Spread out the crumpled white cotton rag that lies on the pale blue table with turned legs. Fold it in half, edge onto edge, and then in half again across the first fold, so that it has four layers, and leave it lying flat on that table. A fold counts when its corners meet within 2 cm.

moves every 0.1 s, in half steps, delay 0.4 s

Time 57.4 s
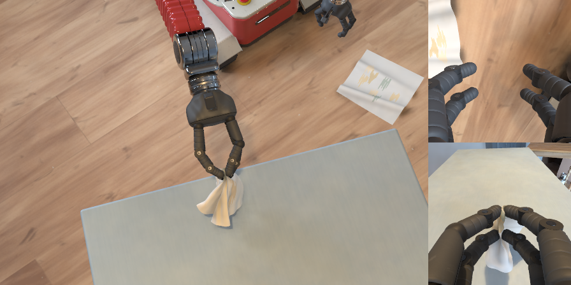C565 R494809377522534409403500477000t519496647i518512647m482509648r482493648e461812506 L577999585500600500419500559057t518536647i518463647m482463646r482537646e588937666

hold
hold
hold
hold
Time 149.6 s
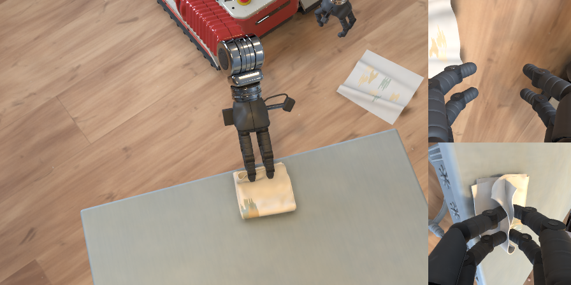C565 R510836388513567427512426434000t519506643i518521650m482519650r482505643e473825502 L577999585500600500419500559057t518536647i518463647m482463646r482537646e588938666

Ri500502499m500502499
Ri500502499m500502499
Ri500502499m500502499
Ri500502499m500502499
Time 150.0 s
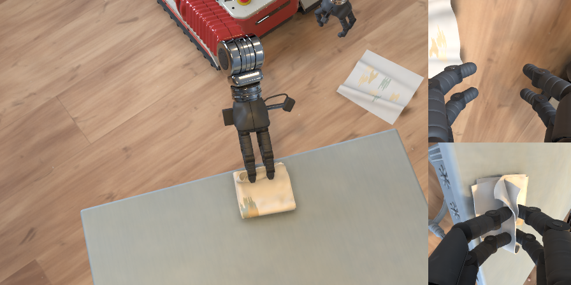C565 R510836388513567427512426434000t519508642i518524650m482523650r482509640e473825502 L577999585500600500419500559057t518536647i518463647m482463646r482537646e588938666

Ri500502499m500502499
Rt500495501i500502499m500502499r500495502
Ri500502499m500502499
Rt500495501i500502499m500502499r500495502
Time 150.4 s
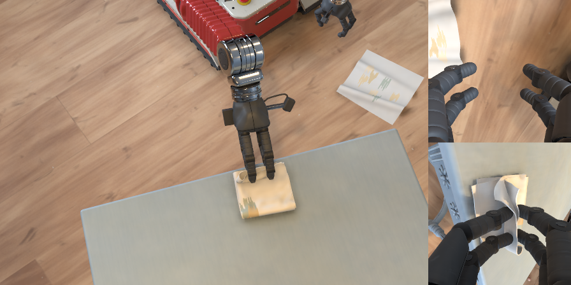C565 R510836388513567427512426434001t519509641i518526648m482526648r482510640e473825502 L577999585500600500419500559057t518536647i518463647m482463646r482537646e588938666

Rt500494502m500502499r500495502
Rt500493502r500495502
Rt500493503
Rt500493502r500495502
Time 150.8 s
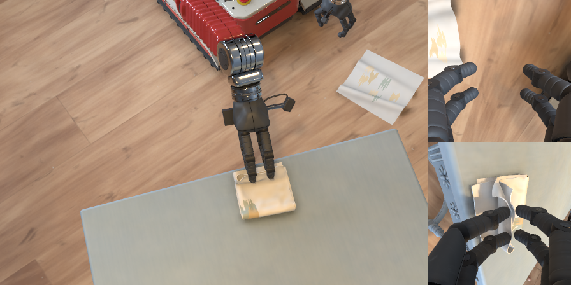C565 R510836388513567427512426434009t519504642i518529647m482528647r482505642e473825502 L577999585500600500419500559057t518536647i518463647m482463646r482537646e588938666

Rt500493502r500495502
Rt500494501r500495502
Rr500496502
Rr500496501
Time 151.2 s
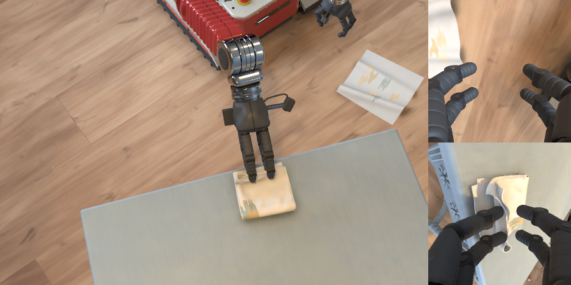C565 R510836388513567427512426434017t519496645i518529647m482529646r482501643e473825501 L577999585500600500419500559057t518536647i518463647m482463646r482537646e588938666

Rr500496501
Rr500496501
Rr500496501
hold
R498496506
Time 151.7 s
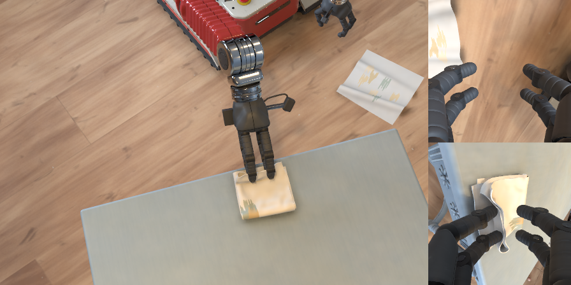C565 R510836388513567427512426434023t519490646i518529647m482529646r482494646e473825501 L577999585500600500419500559057t518536647i518463647m482463646r482537646e588938666

R496494514
R492494522
R492496528
R490496530
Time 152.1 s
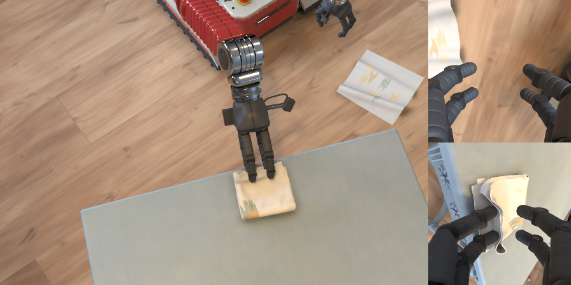C565 R510836388513567427512426434023t519490646i518529647m482529646r482491647e471825501 L577999585500600500419500559057t518536647i518463647m482463646r482537646e588938666

R490492532498500498500
R492490530
R492490530498500500500
R494490528496498500500e462494505
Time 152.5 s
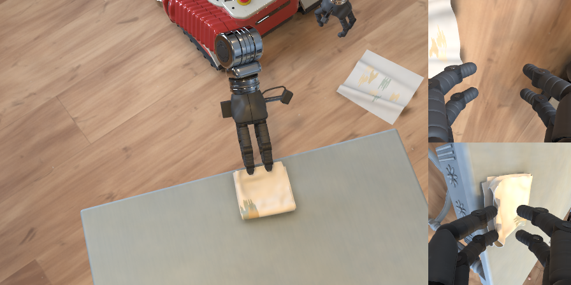C565 R508835394513567427512426434023t519490646i518529647m482529646r482491647e460826500 L577999585500600500419500559057t518536647i518463647m482463646r482537646e588938666

R492490526e464496507
R494490520498500498500
R498494510
hold
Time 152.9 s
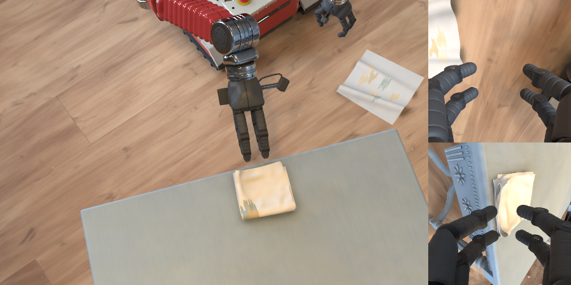C565 R507834400513565425512424436023t519490646i518529647m482529646r482491647e450826501 L577999585500600500419500559057t518536647i518463647m482463646r482537646e588937666

hold
hold
hold
R500494500502510488500t500491500i500489500m500489500r500491500
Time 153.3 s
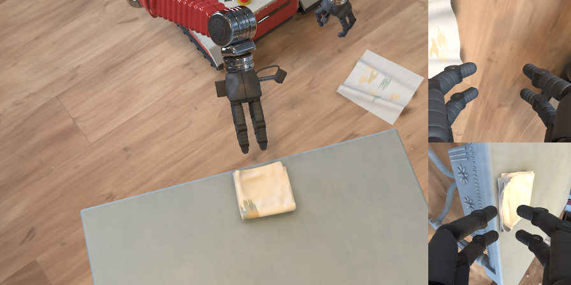C565 R507833402514564425511423437023t519490646i518529647m482529646r482491647e447827502 L577999585500600500419500559057t518536647i518463647m482463646r482537646e588937666

R500492498504518476500t500488500i500493500m500493500r500487500
R502490496506522472500t500486500i500498500m500498500r500485500
R502490494506522470500t500488500i500506500m500506500r500486500
R502490496504522470500t500489500i500510500m500510500r500488500
R498490494504522470500t500489500i500511500m500511500r500488500
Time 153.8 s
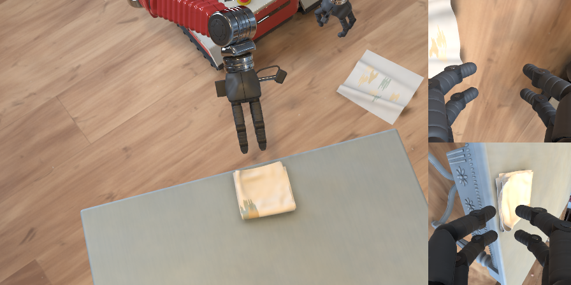C565 R507832401515564425497424435025t519481646i518522647m482522647r482482647e447827502 L577999585500600500419500559057t518536647i518463647m482463646r482537646e588937666

R500490496506520472500t500489500i500511500m500511500r500489500
R502490496506522470500
R502492494504522470500t500496500
R502492494504522472500
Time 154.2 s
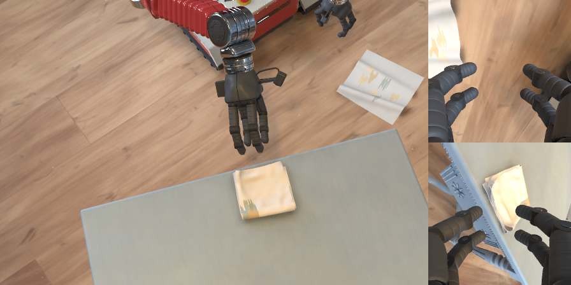C565 R507831400516563424473429435047t519468646i518531647m482531647r482469647e448827501 L577999585500600500419500559057t518536647i518463647m482463646r482537646e588937666

R502490494506522472500
R502490494506522470500
R500492492504522470500
R502494490504522470500
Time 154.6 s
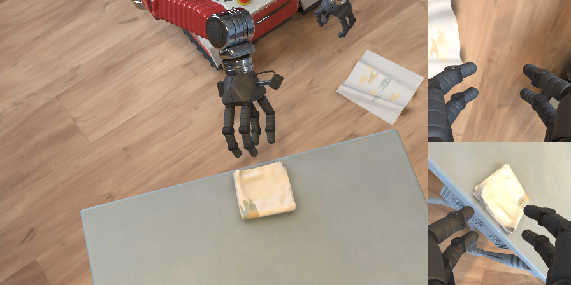C565 R508830399517562424448440439061t519461646i518538647m482538647r482462647e450827501 L577999585500600500419500559057t518536647i518463647m482463646r482537646e588937666

R504494490504520472500
R504494488504520472500
R504494484506522470500
R504496484506522470500
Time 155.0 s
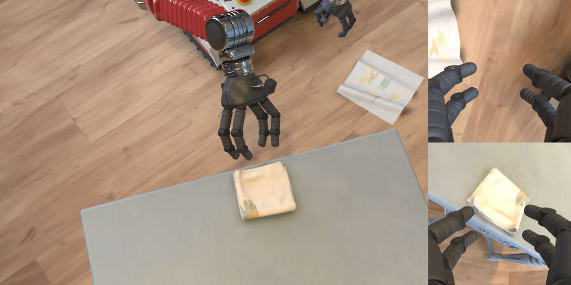C565 R509829397519561423426457448061t519461646i518539647m482539647r482462647e452828501 L577999585500600500419500559057t518536647i518463647m482463646r482537646e588937666

R504498484504522472500
R504498482504522472500
R506498482504522470500
R504498484504520472500
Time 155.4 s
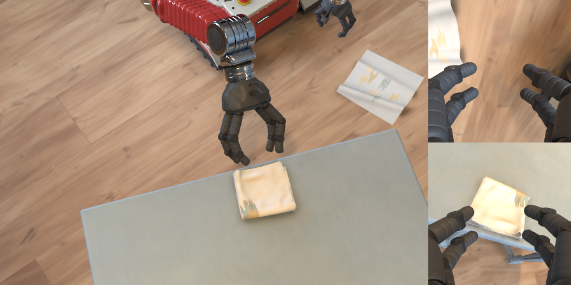C565 R509829393519560422411476460061t519461646i518539647m482539647r482462647e455828500 L577999585500600500419500559057t518536647i518463647m482463646r482537646e588937666

R502498490502512484500
hold
hold
R500496502500500500500
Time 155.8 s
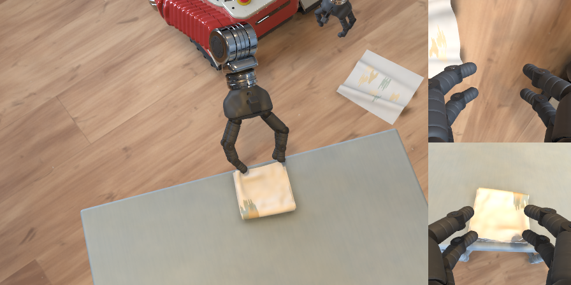C565 R511829389519558421403498475061t519461646i518539647m482539647r482462647e460828500 L577999585500600500419500559057t518536647i518463647m482463646r482537646e588937666

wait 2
R498504502
R498512504
R498516502
R498514502
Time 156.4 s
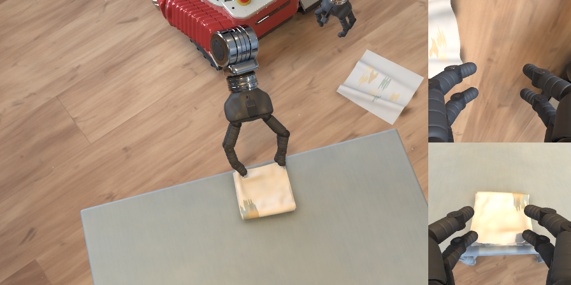C565 R511829389519558420403500477061t519461646i518539647m482539647r482462647e461828500 L577999585500600500419500559057t518536647i518463647m482463646r482537646e588937666

hold
hold
hold
hold
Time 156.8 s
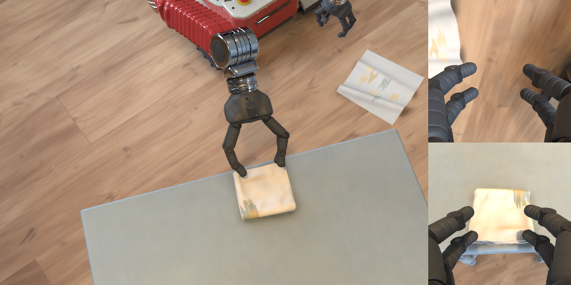C565 R511832389519557420403500477061t519461646i518539647m482539647r482462647e458831499 L577999585500600500419500559057t518536647i518463647m482463646r482537646e588937666

R500502504t500498500i500502500m500502500r500498500
R498506504t500495500i500505500m500505500r500495500
R496508504t500492500i500509500m500509500r500491500
R498506504
hold
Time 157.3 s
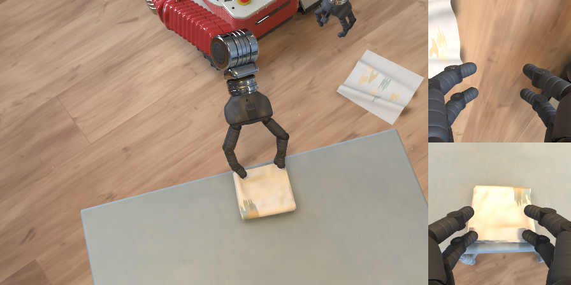C565 R511833389519557420403500477062t519461646i518539647m482539647r482461647e457831499 L577999585500600500419500559057t518536647i518463647m482463646r482537646e588937666

hold
Rm500502500
hold
R500494502
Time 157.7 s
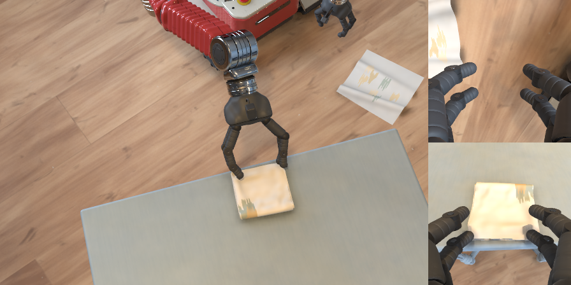C565 R510835390519557420403500477077t519453647i518546647m482546647r482454647e456832499 L577999585500600500419500559057t518536647i518463647m482463646r482537646e588937666

R500482504
R498468506
R496464512m500499500
R494468518
R494472522
R494474522
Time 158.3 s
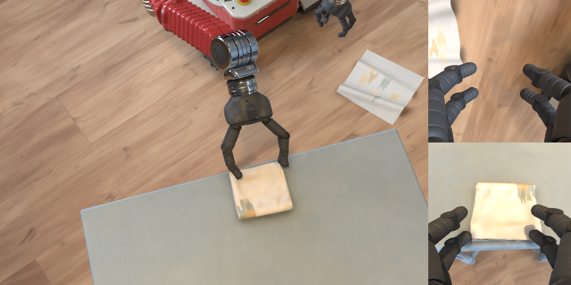C565 R510833390519558420403500477078t519453646i518547647m482548647r482453647e457831499 L577999585500600500419500559057t518536647i518463647m482463646r482537646e588937666

R496482514
hold
hold
R498498502
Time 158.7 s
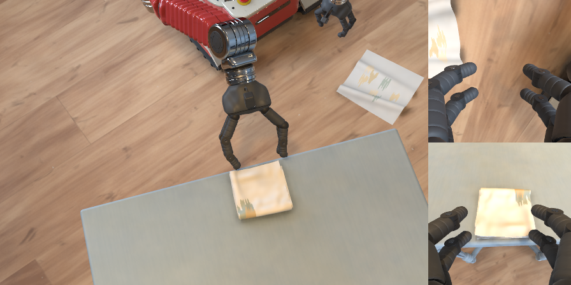C565 R510827394519557420403500477078t519453646i518547647m482547647r482453647e454829500 L577999585500600500419500559057t518536647i518463647m482463646r482537646e588937666

hold
R496500514498500500500t500496500i500504500m500504500r500496500
R493504538492500498500t500492500i500507500m500507500r500493500
R489510560488500496500t500490500i500510500m500510500r500490500
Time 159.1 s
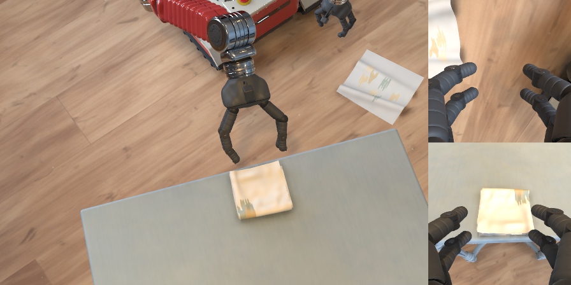C565 R509826395519557420403500477078t519453646i518547647m482547647r482453647e454828500 L577999585500600500419500559057t518536647i518463647m482463646r482537646e588937666

R487514570486500496500t500489500i500511500m500511500r500489500e410528511
R489518576484500496500t500488500i500512500m500512500r500488500e414526517
R487522578484500494500t500489500i500512499m500512499r500488499
R489526572484498494500t500490500i500511499m500512499r500489499
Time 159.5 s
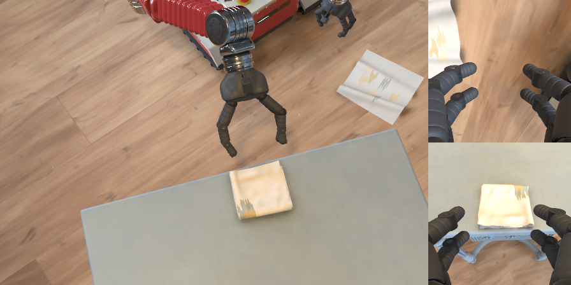C565 R508828402519553417403500477092t519446647i518554647m482554647r482447647e443832501 L577999585500600500419500559057t518536647i518463647m482463646r482537646e588937666

R491524558486498496500t500494501i500509500m500510500r500490500
R493520546488500498500t500495500i500506500m500506500r500494500
R495516536492500498500
R496510526494500498500
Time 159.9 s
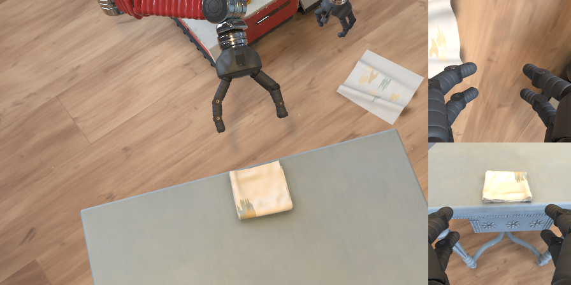C565 R506833418521541411403500477120t519431647i518568647m482568646r482432646e426839505 L577999585500600500419500559057t518536647i518463647m482463646r482537646e588937666

hold
R498498506
R498496502
hold
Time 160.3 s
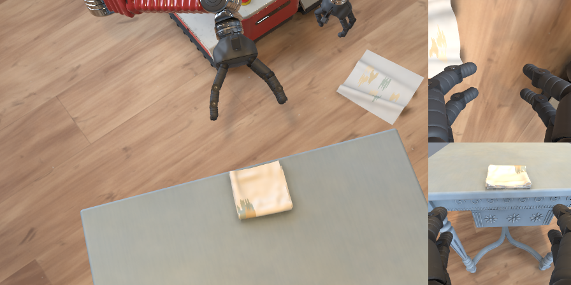C565 R505837426522534409403500477126t519426647i518574647m482574646r482426646e420842508 L577999585500600500419500559057t518536647i518463647m482463646r482537646e588937666

hold
hold
hold
hold
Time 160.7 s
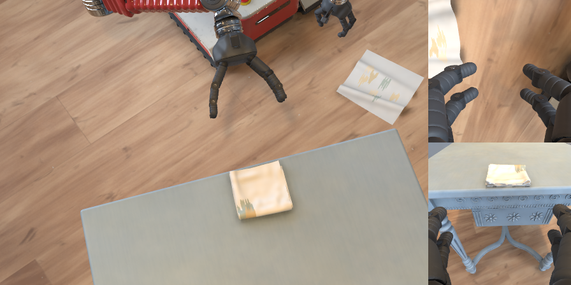C565 R505837426522534409403500477126t519426647i518574647m482574646r482426647e419842508 L577999585500600500419500559057t518536647i518463647m482463646r482537646e588937666

hold
hold
hold
hold
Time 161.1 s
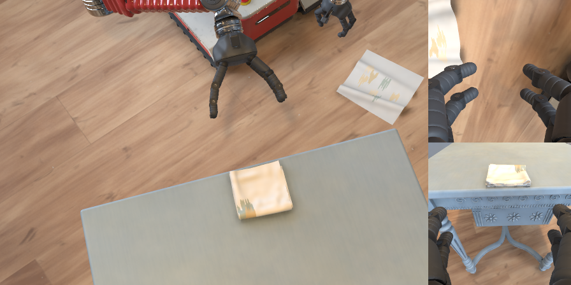C565 R505837426522534409403500477126t519426647i518574647m482574646r482426647e419842508 L577999585500600500419500559057t518536647i518463647m482463646r482537646e588937666

hold
hold
hold
hold
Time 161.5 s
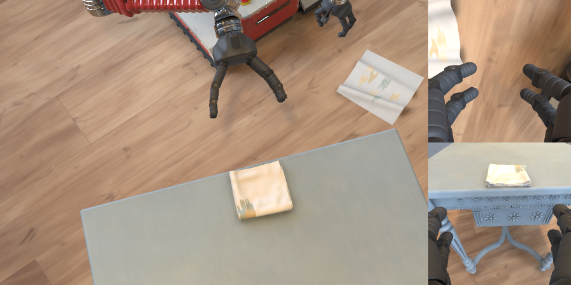C565 R505837426522534409403500477126t519426647i518574647m482574646r482426647e419842508 L577999585500600500419500559057t518536647i518463647m482463646r482537646e588937666

done
